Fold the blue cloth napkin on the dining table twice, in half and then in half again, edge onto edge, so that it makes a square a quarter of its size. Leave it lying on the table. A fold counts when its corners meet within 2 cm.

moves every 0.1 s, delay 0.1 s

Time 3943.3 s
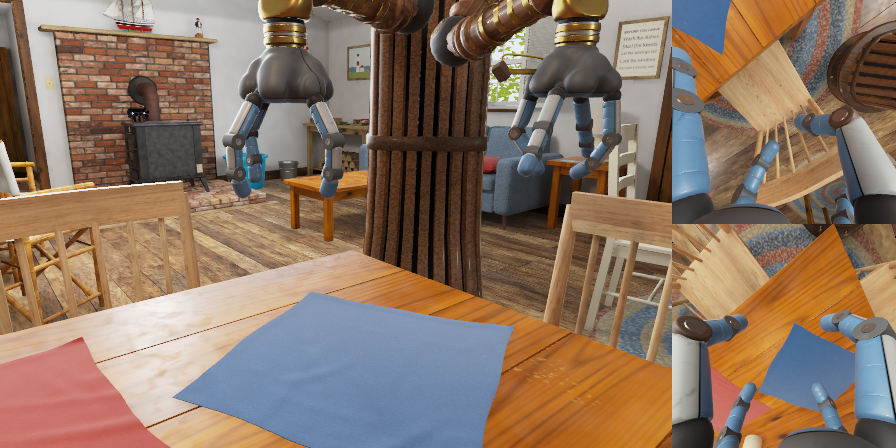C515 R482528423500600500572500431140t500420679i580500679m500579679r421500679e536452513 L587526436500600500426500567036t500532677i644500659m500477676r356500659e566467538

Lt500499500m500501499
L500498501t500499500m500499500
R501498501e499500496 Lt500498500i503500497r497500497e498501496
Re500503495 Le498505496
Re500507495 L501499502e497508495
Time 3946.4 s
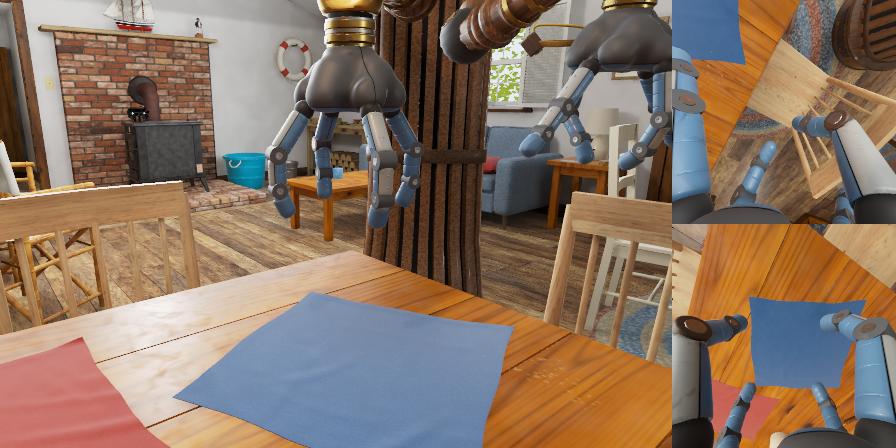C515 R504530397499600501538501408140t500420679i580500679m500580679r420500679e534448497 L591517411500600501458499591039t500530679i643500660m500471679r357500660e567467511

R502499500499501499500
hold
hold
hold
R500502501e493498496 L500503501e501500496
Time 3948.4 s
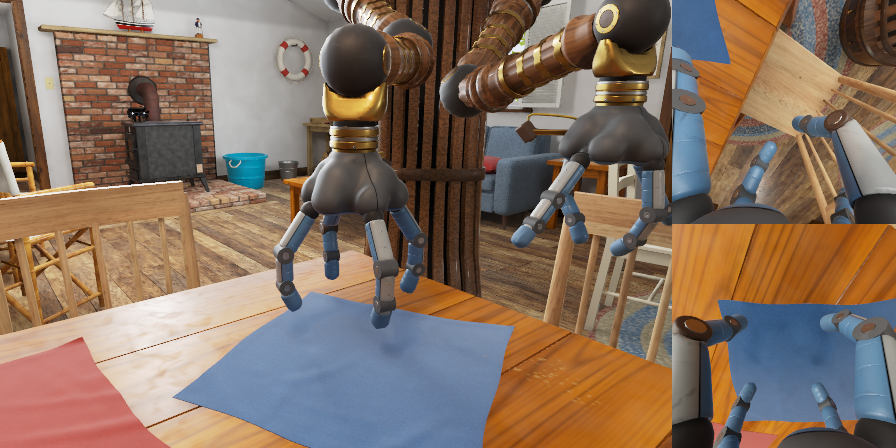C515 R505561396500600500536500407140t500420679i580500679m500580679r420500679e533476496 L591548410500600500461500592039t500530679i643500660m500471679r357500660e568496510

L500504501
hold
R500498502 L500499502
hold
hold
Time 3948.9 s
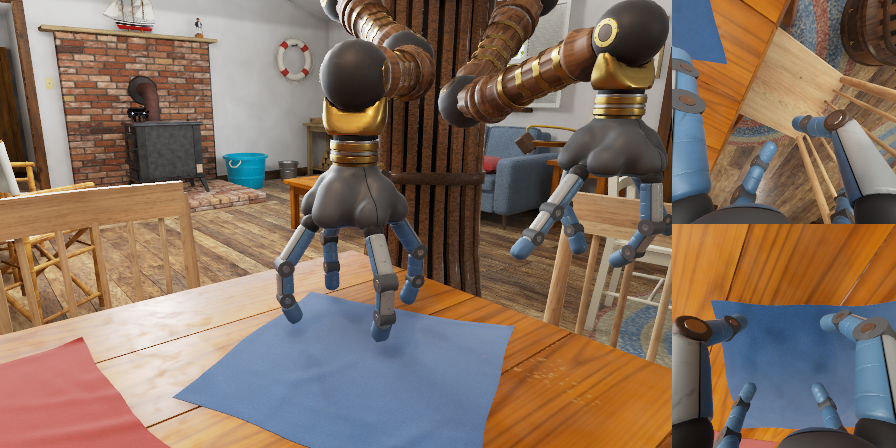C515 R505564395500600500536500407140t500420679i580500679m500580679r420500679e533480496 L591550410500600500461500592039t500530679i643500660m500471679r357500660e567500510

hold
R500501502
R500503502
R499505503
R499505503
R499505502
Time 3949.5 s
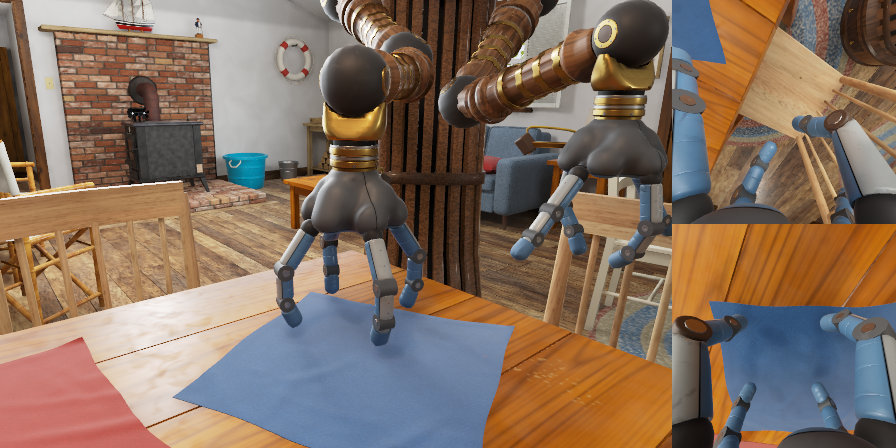C515 R505566396500600500536500407140t500420679i580500679m500580679r420500679e533481496 L591551410500600500461500592039t500530679i643500660m500471679r357500660e567500510

R500504502
R500503502
R500503502
R499503502
R500503501
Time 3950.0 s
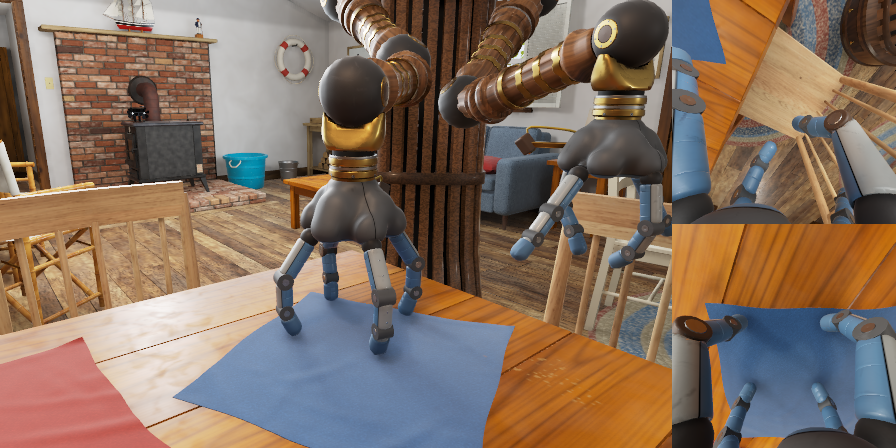C515 R505568396500600500536500407140t500420679i580500679m500580679r420500679e532482497 L591551410500600500461500592039t500530679i643500660m500471679r357500660e567500510

R500499502
hold
R500499501
hold
hold
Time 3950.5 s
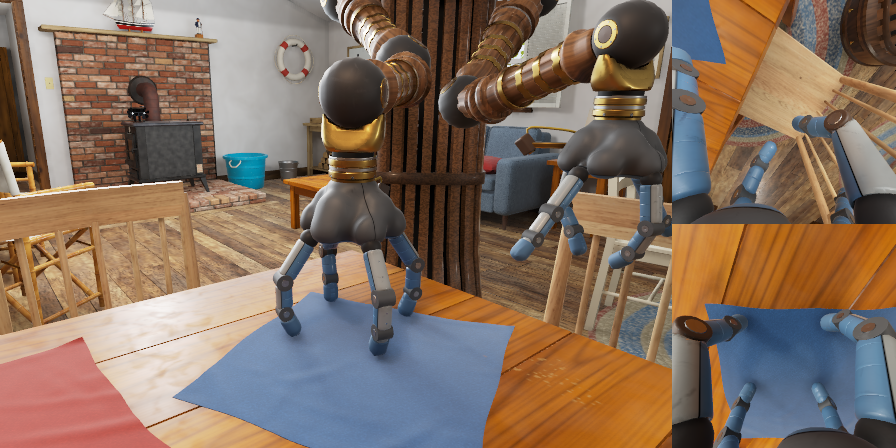C515 R505569396500600500536500407140t500420679i580500679m500580679r420500679e532482497 L591551410500600500461500592039t500530679i643500660m500471679r357500660e567500510

hold
hold
Rr500500499e496492495
Re499487493
Re499486493
Re498486493
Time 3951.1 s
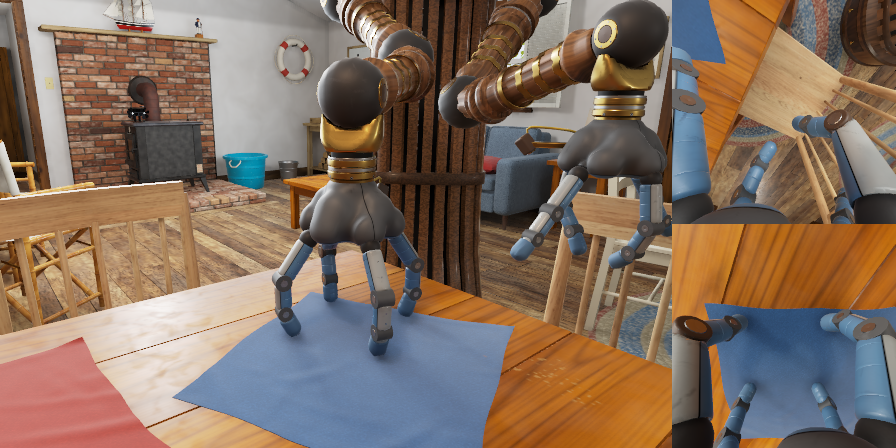C515 R505569396501600500536500407140t500420679i580500679m500580679r421500678e533480496 L591551410500600500461500592039t500530679i643500660m500471679r357500660e567500510

Re496486493
Rr500500501e496486493
Re495487493
Re494487493
Re493487494
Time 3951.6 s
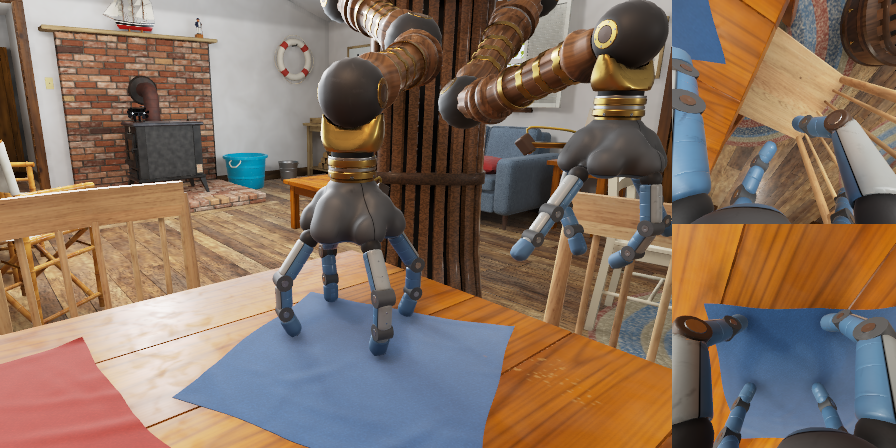C515 R505569396500600500536500407140t500420679i580500679m500580679r421500679e536473493 L591551410500600500461500592039t500530679i643500660m500471679r357500660e567500510

Re492489494
R500501502
R499502503500499500500
R495502509500496500500
R490502515500492500500
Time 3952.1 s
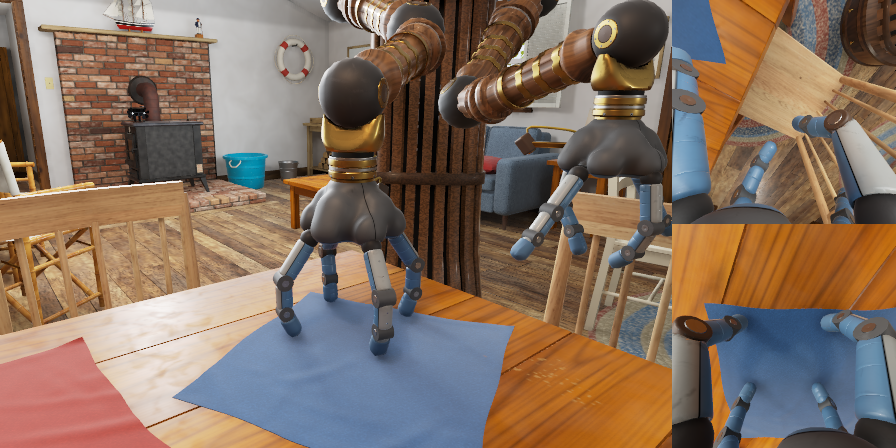C515 R505569396500600500537499407140t500420679i580501679m500580679r421500679e537468492 L592551410500600500461500592039t500530679i643500660m500471679r357500660e567500510

R486502521500488500500i499499500r499499500
R483502526501486501500e511504506
R482502528501485501500
R482502527501485500500i499498500
R482502527501485501500
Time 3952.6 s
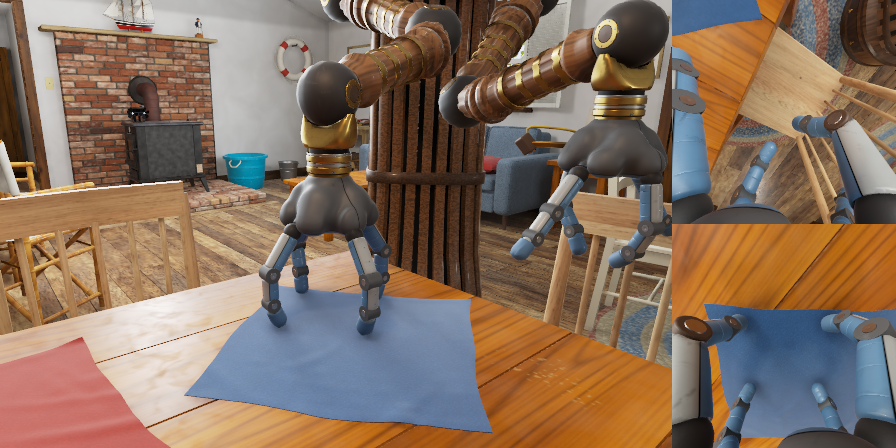C515 R497569408500600499559499419140t500420679i580501679m500580679r420500679e546469496 L592551410500600500461500592039t500530679i643500660m500471679r357500660e567500510

R483502526500486501500i500498500r500499500e507506505
R485502522500488500500e502499500
R487502518501490501500r501499500e500493498
R490502514501492501500e499495498
R494500510500495500500e499501500
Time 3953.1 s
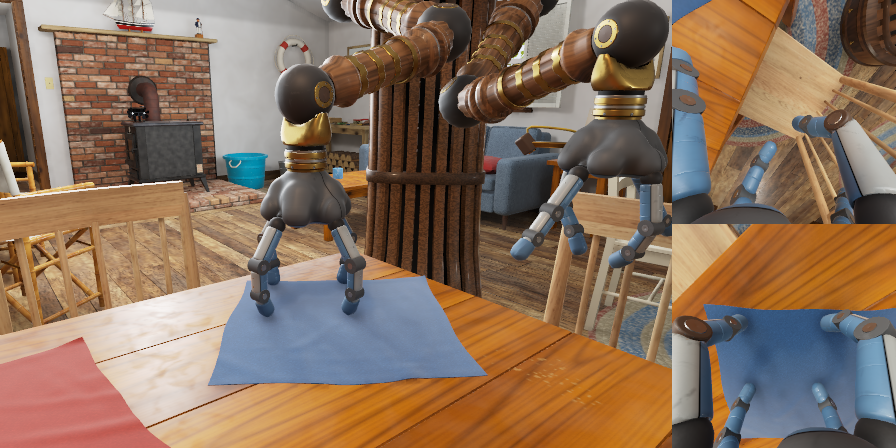C515 R489569419500600500576499435140t500421679i580500679m500580679r419500679e551468498 L592551410500600500461500592039t500530679i643500660m500471679r357500660e567500510

R497494507r501499500e500501500
R498485503500499501500e501496499
R500474501r501500500e502489497
R501468501i500501500r500501500
R501470501
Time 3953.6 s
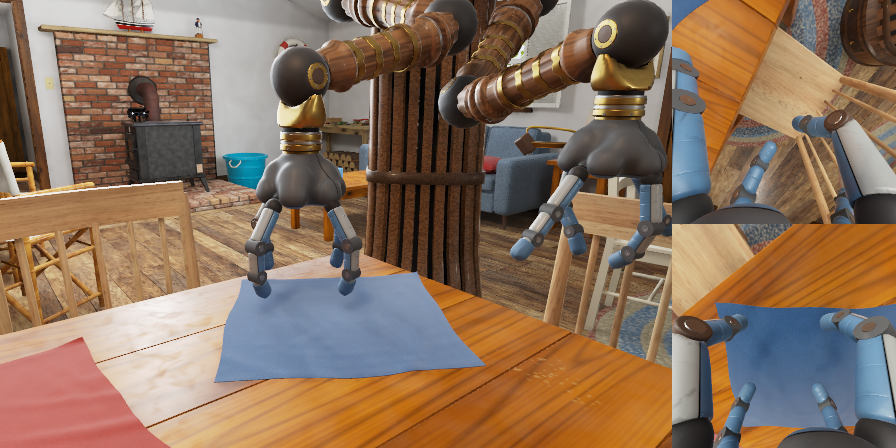C515 R487561421500600499578499437140t500420679i580499679m500580679r420499679e554464498 L591551410500600500461500592039t500530679i643500660m500471679r357500660e567500510

R500477501501500500500
R499488500
R499496501
hold
hold
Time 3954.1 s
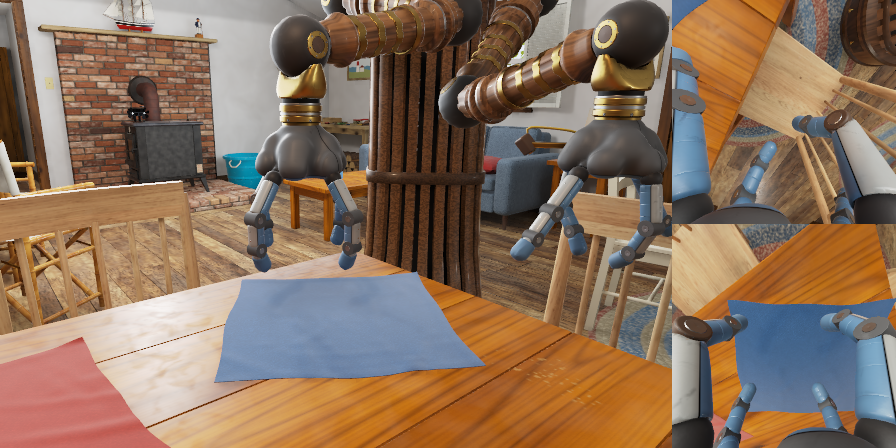C515 R487553421500600500578500437140t500420679i580500679m500580679r420500679e556460498 L592551410500600500461500592039t500530679i643500660m500471679r357500660e567500510

R500499501t500499500i501500500r499500500
Rt500494501i512500501m500505501r488500501
Rt500488502i534500497m500515501r466500497
Rt500478501i549500488m500521501r451500488
Rt500477499i545500484m500521499r455500484
Rt500486499i533500482m500516498r467500482
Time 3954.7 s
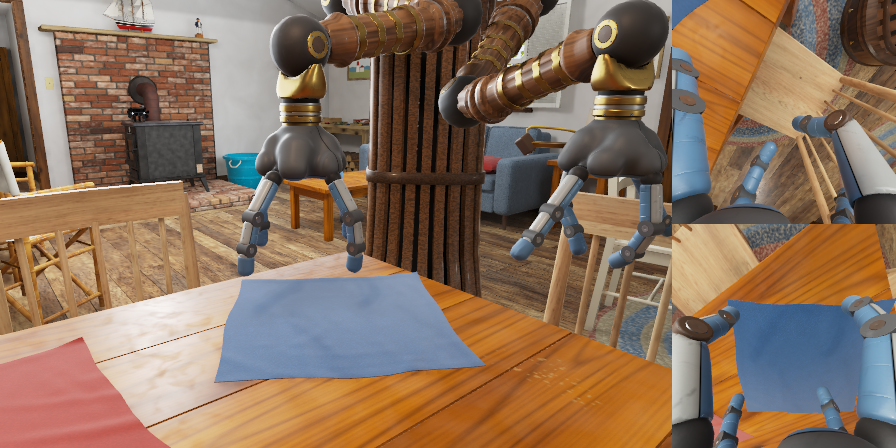C515 R487553421500600500578500437176t500402681i620500673m500598681r380500673e556460498 L591551410500600500461500592039t500530679i643500660m500471679r357500660e567500510

Rt500492499i519500487r481500487
Rt500495499i509500493r491500493
Rt500498499i504500497r496500497
R500499501500501500500t500505500m500496500 L499499501
R499499500500504500500t500511500m500491500 L497499501500502500500
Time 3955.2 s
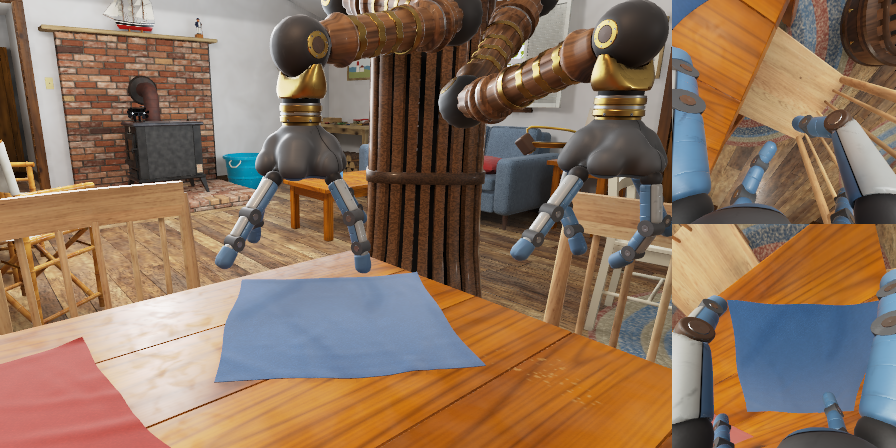C515 R487553421500600500578500437195t500389679i646500657m500609679r354500657e556460498 L591551410500600500461500592039t500530679i643500660m500471679r357500660e567500510

R498499499500507500500t500512500m500488500 L494499501500504500500
R497499497500511500500t500510500m500489500e492498496 L490499501500506500500
R496499496500514500500t500507500m500489500 L487499501500508500500
R496499496499515500500t500505500m500489500 L486499500500508500500
R495499497499516500500t500505500m500489500 L486499500500509500500
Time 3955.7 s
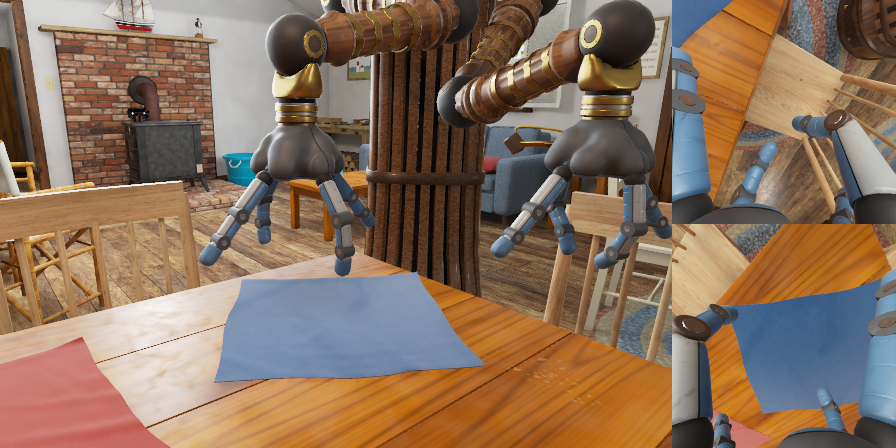C515 R486553419500600500564500423166t500406679i646500658m500592679r354500658e554459496 L586551410500600500471500596039t500530679i643500660m500471679r357500660e566500510

R495498496500517500500t500506500m500489500e488498494 L485499500500509500500
R495498496500516500500t500508500m500488500e487497493 L485499501499509500500
R495499496500516500500t500508500m500488500e489498495 L485499500499509501500
R495499496500517500500t500508500m500488500 L485499500500509501500
R496498495499516500500t500508500m500488500 L486499500500509500500
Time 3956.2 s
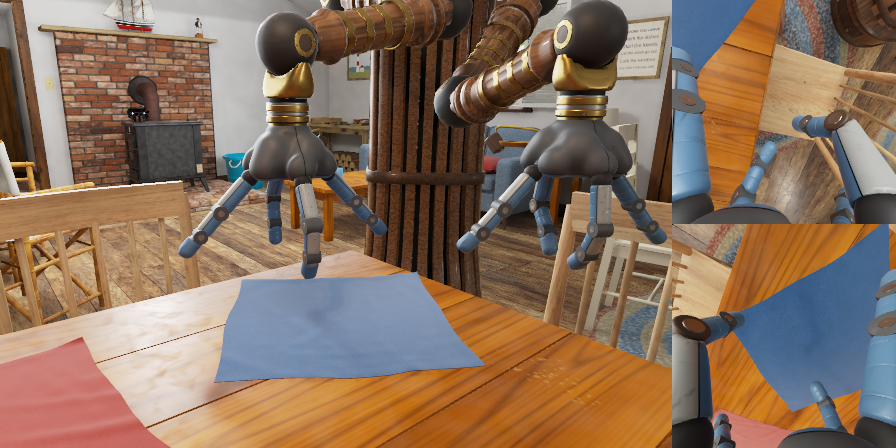C515 R483553416500600500536500407138t500417679i646500658m500574679r354500658e550458494 L578551409500600500488500599039t500530679i643500660m500471679r357500660e565500512

R496498496499516500500t500508500m500488500 L486499501500509500500
R496499496500516500500t500508500m500488500 L486499501500508500500
R495499496500516500500t500508500m500488500 L485499500500508500500
R495499496500516500500t500510500m500488500e487498495 L485499500500509500500
R495498495500516500500t500511500m500487500 L484499500500509501500
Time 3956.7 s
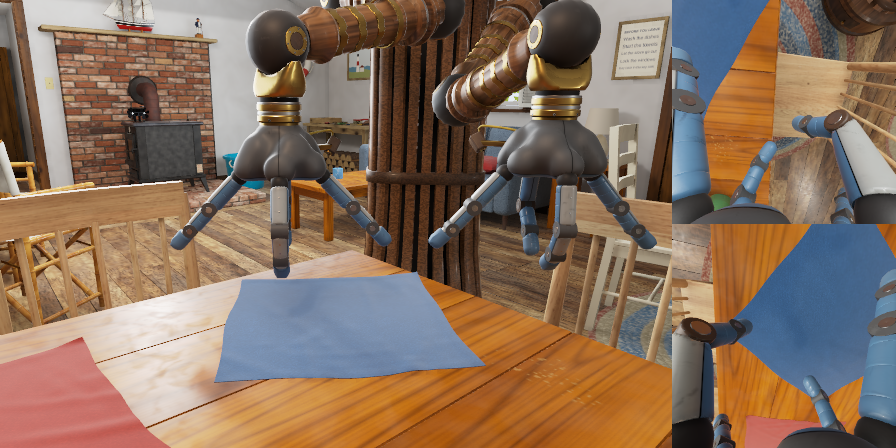C515 R480553413500600500505500400107t500429679i646500658m500556679r354500658e546458492 L570551409501600500505500600039t500530679i643500660m500471679r357500660e564499512

R494498494499515500500t500512500m500487500 L479499500500508501500
R491499493499512500500t500513500m500487500 L474500500500506500500
R489498489500506500500t500513500m500487500 L465499499499503500500e490487497
R486498486t500513500m500487500 L457500499e487483496
R485498486t500513499m500494499 L455500500
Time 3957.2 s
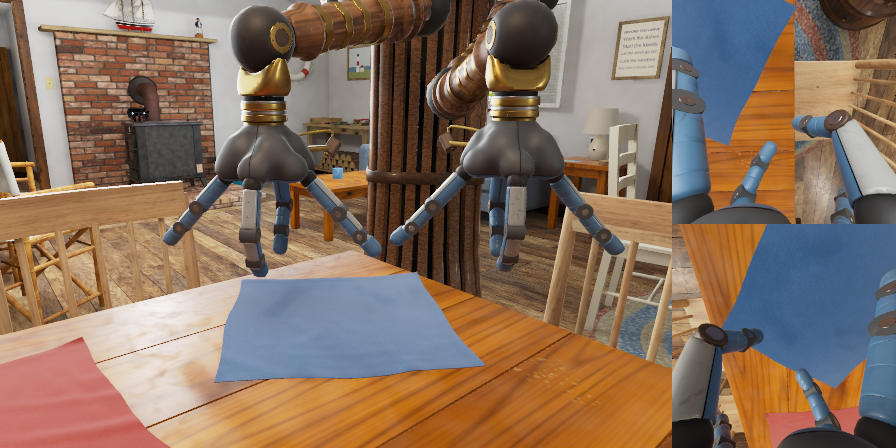C515 R475552408500600501484501401068t500449679i646500658m500537679r354500658e539457490 L554551408500600500516500599039t500530679i643500660m500471679r357500660e561496512

R486498487t500513499m500494499 L458500499
R489497489t500513500 L464499499
R492497491t500503500m500499500 L472499500
R495498494t500504498i498500501m500490497r502500501 L481499501
R496498497t500503500i500501500m500499500r500500499 L488499501
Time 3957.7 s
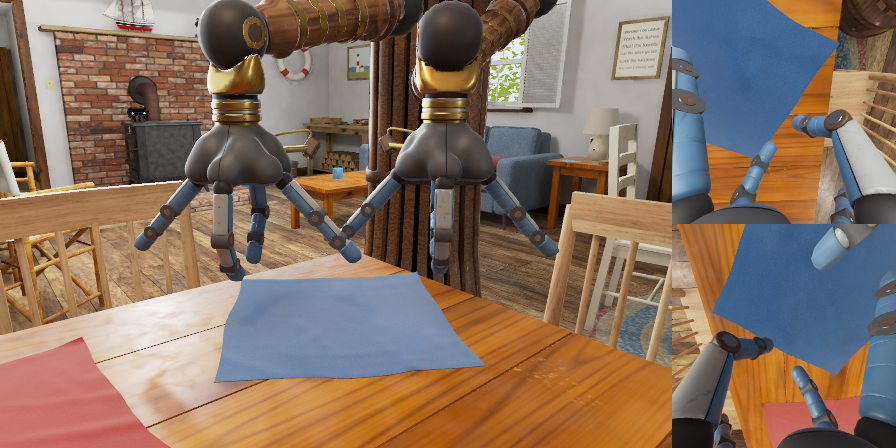C515 R469552401500600501484501401045t500465679i646500658m500530678r354500658e526457486 L534552407501600500516500599039t500530679i643500660m500471679r357500660e556488510

R499498499t500504499i500501500m500496498r501500500
Rt500509497i495500504m500490495r504500504 L500499501
Rt500501500i500499500m500503501r499500499
R501499501t500501500i501500499m500500501r499500500
Rt500503499i496500503m500496499r504500503
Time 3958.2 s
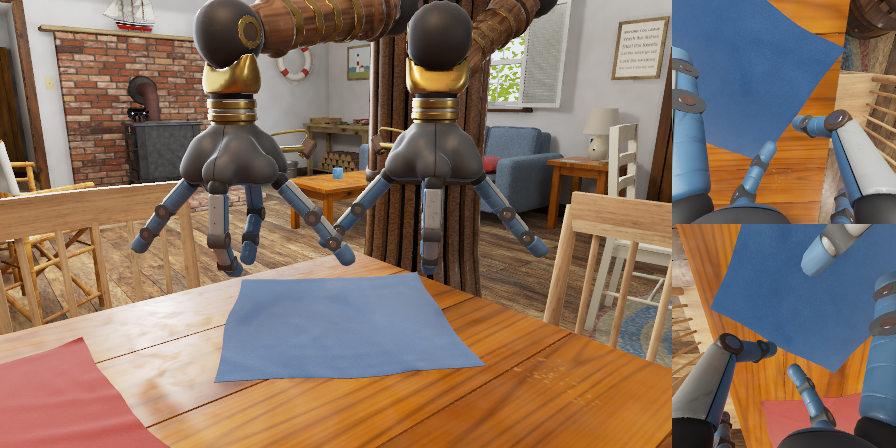C515 R468552400500600500484500401032t500472677i644500660m500523676r357500659e524457486 L531552407500600500516500599039t500530679i643500660m500471679r357500660e555486509

Rt500499502i502500498m500505502r498500499
Rt500498502 L502499501
hold
hold
R501500502 L501501501
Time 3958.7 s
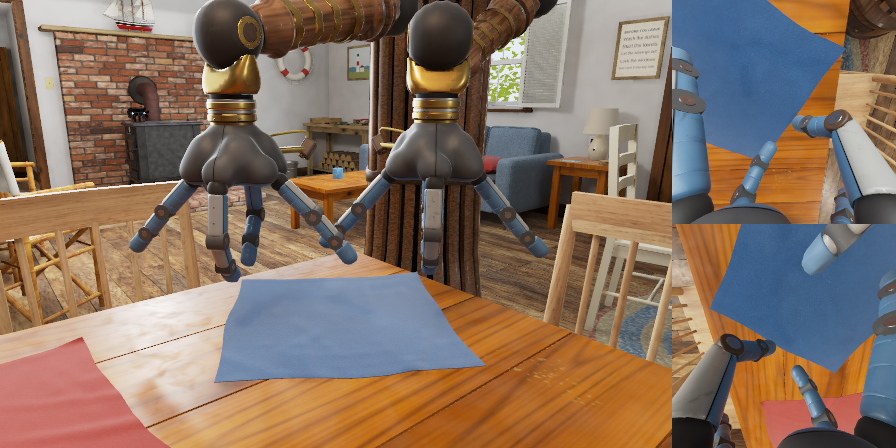C515 R468552400500600500484500401039t500470679i646500658m500529679r354500658e524457486 L531552407500600500516500599039t500530679i643500660m500471679r357500660e555487509

R501508502500496500500 L501509502500497500500
R501517502499493500500e489509500 L502518503500493500500
R501525503499491500500e488512501 L502526504500491500500
R501528503500491500500 L501529504500491501500
R502525503500494500500 L501525503500494501500
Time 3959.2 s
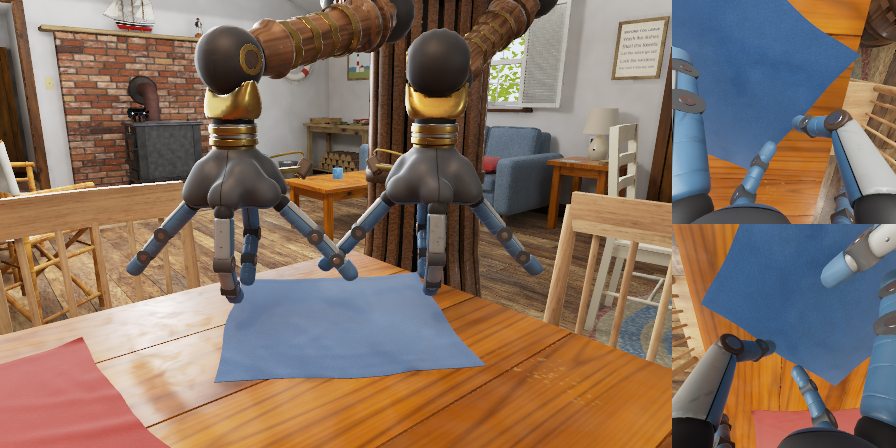C515 R468561401500600500495500400040t500470679i646500657m500530679r354500658e522460486 L532561408500600500505500600039t500530679i643500660m500471679r357500660e556489509

R501517502 L501518501
R501510502 L501510501
R501505502 L501505502
hold
hold
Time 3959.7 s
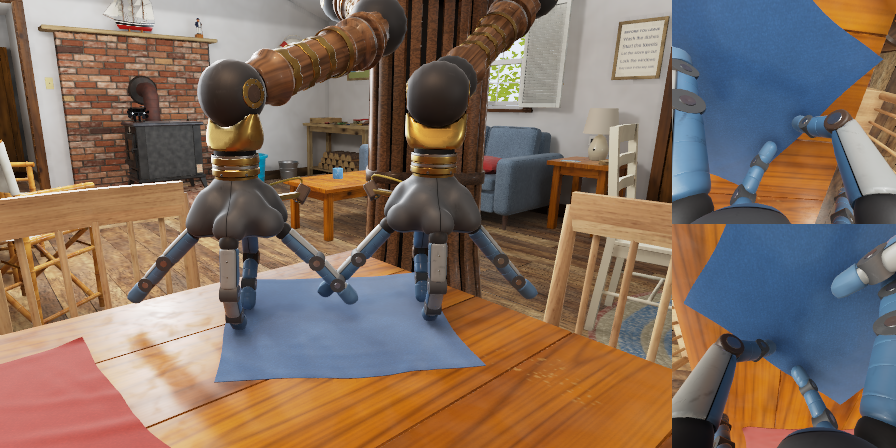C515 R468569401500600500499500400039t500471679i646500657m500530679r354500658e519466487 L531569408500600500501500600039t500529679i643500660m500471678r357500660e559490509

hold
R501500501
R501501501 L501501501m500499501
R501502502 L501502501
Lt500501501
R501502501 L501503502
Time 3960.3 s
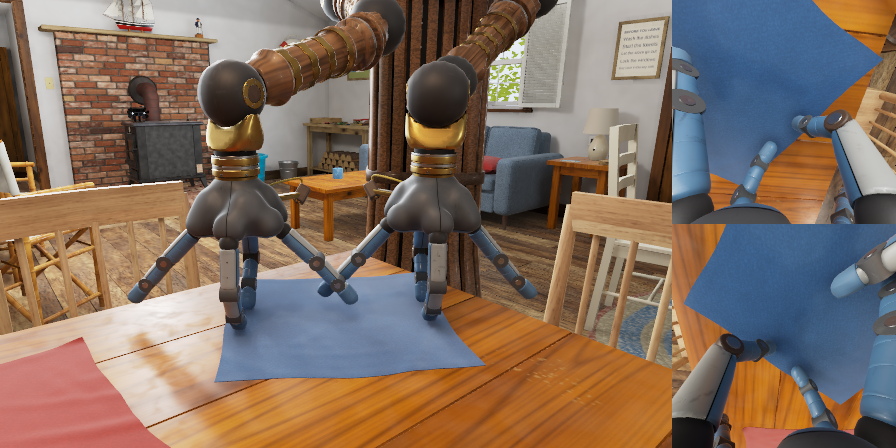C515 R468569401500600500499500400039t500471678i646500657m500529679r354500658e518466487 L531569408500600500502500600039t500529679i643500660m500471678r357500660e559490509

Lm500498501
Rt500499501
Rm500501501
hold
Rt500502501m500498501 Lt500498501i503500498m500501501r497500498
R501503502t500505500m500496500 Lt500495500m500504500
Rt500505500m500495500 L501503501t500495500
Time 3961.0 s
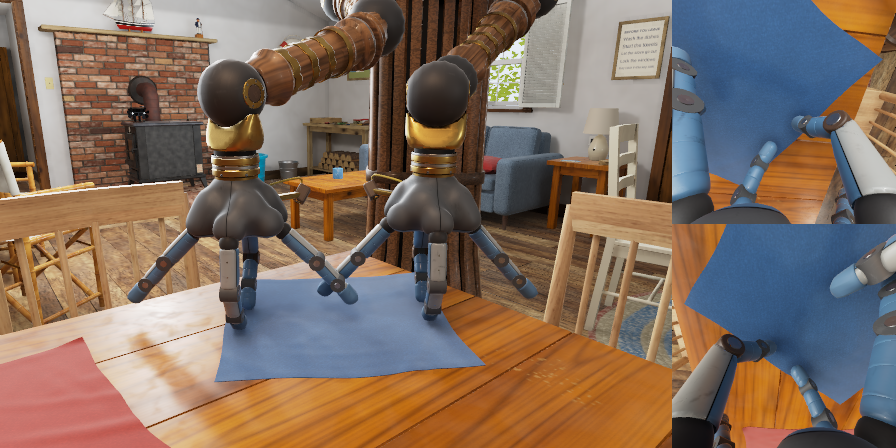C515 R468569401500600500499500400037t500472679i646500657m500528679r354500658e518466487 L531569408500600500502500600037t500528679i645500659m500471679r355500659e559490509

Rt500505500m500495500 Lt500495500m500505500
Rt500504500m500496500 L502502501t500496500
Rt500504500m500496500 Lt500496500m500504500
Rt500504501m500496501 Lt500496500m500504500
Rt500503501m500497501 L501503502t500496501
